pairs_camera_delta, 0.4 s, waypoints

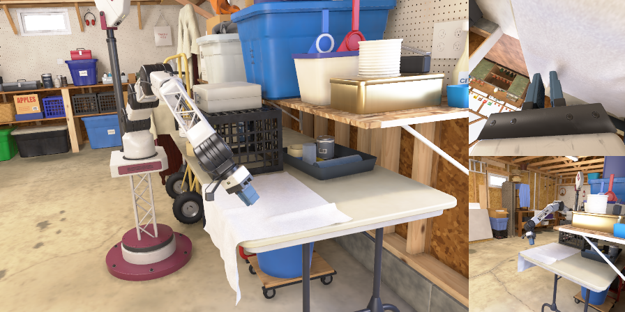R 53 135 1151, 62 78 10, -47 27 84, 13. Camera 1270, -6 -96 -27

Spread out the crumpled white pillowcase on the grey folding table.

position x=-76 y=-32 z=+43 rotation rx=+10.7 ry=+6.3 rz=+4.1 grip=+20
